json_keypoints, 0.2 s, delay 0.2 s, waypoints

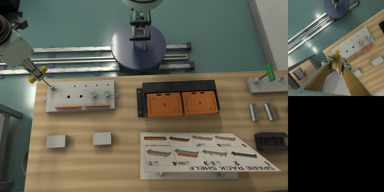R 638 -449 189, 0 0 -100, 67 74 0, 17. Base. Camera 977 -108 871, -32 8 -94, 7 100 6
{"arm": {"points": [637.4, -448.6, 309.2, 625.4, -462.5, 189.2, 650.2, -435.3, 189.2]}, "base": [0.0, 0.0, 0.000]}

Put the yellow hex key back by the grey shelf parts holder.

{"arm": {"points": [638.8, -447.2, 300.5, 633.6, -455.6, 180.5, 644.7, -439.0, 180.5]}, "base": [0.0, -0.4, 0.000]}
